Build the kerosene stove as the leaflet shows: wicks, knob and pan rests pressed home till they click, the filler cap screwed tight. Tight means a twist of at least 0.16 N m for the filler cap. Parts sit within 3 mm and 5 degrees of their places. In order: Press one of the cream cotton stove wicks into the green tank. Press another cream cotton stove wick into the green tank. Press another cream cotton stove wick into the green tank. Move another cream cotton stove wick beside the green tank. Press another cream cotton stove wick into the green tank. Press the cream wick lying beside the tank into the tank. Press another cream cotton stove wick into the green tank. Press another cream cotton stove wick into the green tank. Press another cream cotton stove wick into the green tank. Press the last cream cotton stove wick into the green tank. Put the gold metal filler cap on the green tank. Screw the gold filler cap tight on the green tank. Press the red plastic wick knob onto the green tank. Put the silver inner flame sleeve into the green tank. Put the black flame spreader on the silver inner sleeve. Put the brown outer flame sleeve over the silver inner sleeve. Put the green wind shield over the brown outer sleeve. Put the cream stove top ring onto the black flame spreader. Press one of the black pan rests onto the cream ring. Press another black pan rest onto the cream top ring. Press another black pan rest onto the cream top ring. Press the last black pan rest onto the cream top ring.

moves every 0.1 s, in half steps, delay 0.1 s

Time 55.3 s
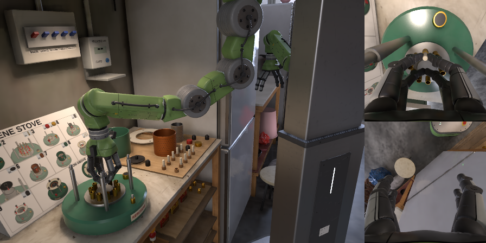C519 R621578608496600497409495458126t518426647i518574647m482574647r482426647e631542537 L435610434499600499595501469003t518509646i518490646m482495645r482505645e508553456

hold
hold
L503514499
hold
L503516499
L501518498
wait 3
L503512499
L503506499
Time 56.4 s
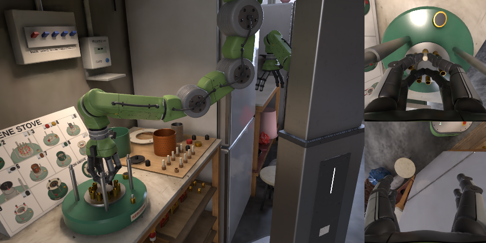C519 R621578608496600497409495458126t518426647i518574647m482574647r482426647e631542537 L435610434499600499595501469003t519509646i518490646m482495645r482505645e508553456

L501502498
L501498498
L503494499
L501490498
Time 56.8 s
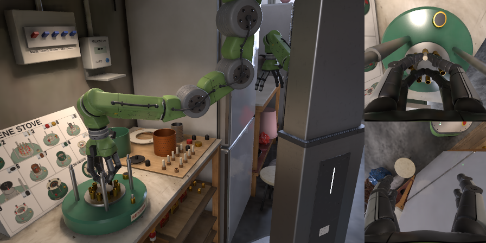C519 R620578608496600497409495458126t518426647i518574647m482574647r482426647e631542537 L435610434499600499595500469003t519509646i518490646m482495645r482505645e508553457

L501490498
hold
hold
hold
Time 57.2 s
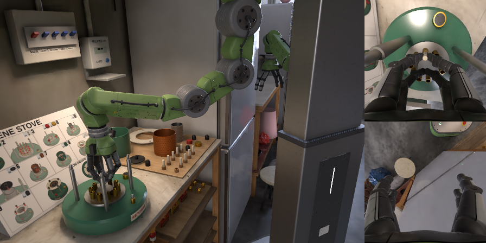C519 R620578608496600497409495458126t518426647i518574647m482574647r482426647e631542537 L435608434499600499595500469003t518509646i518490646m482495645r482505645e508553457

hold
L503490499
L503480499
L501474498
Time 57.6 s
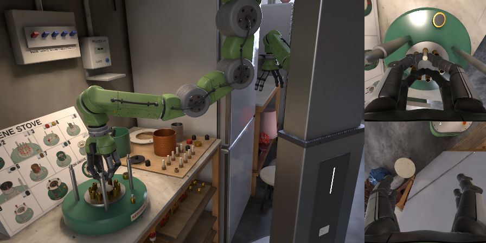C519 R620578608496600497409495458126t518426647i518574647m482574647r482426647e631542537 L435606434499600498595500469003t518509646i518490646m482495645r482505645e508552457

L503476499
L503484499
hold
hold
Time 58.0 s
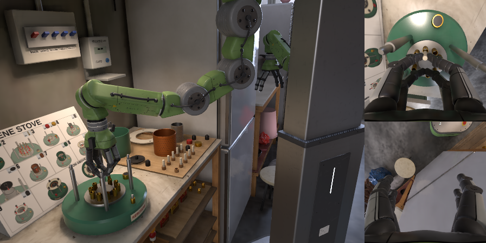C519 R620578608496600497409495458126t518426647i518574647m482574647r482426647e631542537 L435603434499600499595500469003t518509646i518490646m482495645r482505645e508551457

hold
L503502499
L503504499
L503506499
L503508499
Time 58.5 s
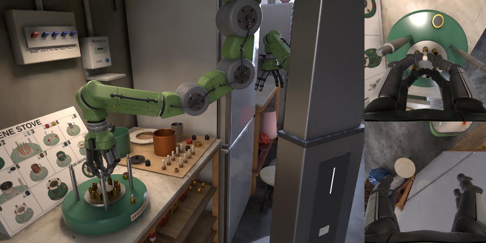C519 R620578608496600497409495458126t518426647i518574647m482574647r482426647e631542537 L435604434499600499595500469003t518509646i518490646m482495645r482505645e508551457

L503510499
L503510499
L503512499
L503510499
